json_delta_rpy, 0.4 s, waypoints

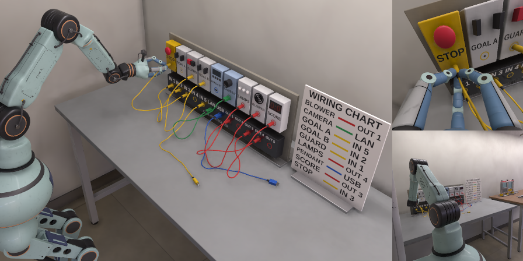R 677 145 185, 99 -6 -16, -15 -71 -69, 6, tips 0 -11 147, 9 6 147, -9 6 146. Base. Camera -138 -1333 1044, 45 67 -59, 83 -56 -1

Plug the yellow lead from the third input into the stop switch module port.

{"arm": {"position": {"x": 10.5, "y": -0.5, "z": -0.2}, "rotation": {"roll": 0.0, "pitch": 0.1, "yaw": 0.0}, "grip": 0.00, "thumb": {"thumb_x": 0.0, "thumb_y": 9.1, "thumb_z": -3.9}, "index": {"index_x": -10.0, "index_y": -6.9, "index_z": -5.0}, "middle": {"middle_x": 8.1, "middle_y": -4.9, "middle_z": -4.0}}, "base": {"forward": -0.6, "left": 0.0, "turn_left": 0.0}}
